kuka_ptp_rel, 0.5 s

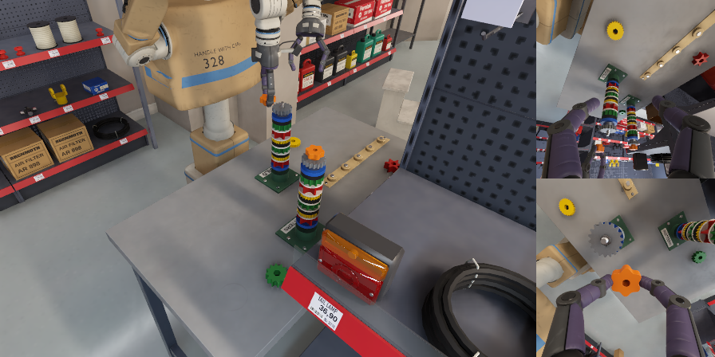R joints 140 2 -122 83 -69 53 -158, 396 -116 324, 0 0 -100, 81 -58 0, 31, tips 0 -24 146, 0 24 146. L joints 134 47 -93 141 -64 19 55, 310 160 306, 29 -37 -88, 78 63 0, 74, tips 0 46 146, 0 -45 147. Torso joints 578. Base. Camera 987 -721 754, -53 55 -65, 71 70 1

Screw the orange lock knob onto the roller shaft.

R: PTP_REL {A1 0.02, A2 1.24, A3 -0.01, A4 0.98, A5 0.11, A6 -0.49, A7 -0.17}
R: GRIP(16.7)
L: PTP_REL {A1 0.08, A2 -1.52, A3 0.16, A4 -0.38, A5 0.09, A6 -0.19, A7 1.03}
SET_base({forward 0.1, left 61.5, turn_left -0.02})
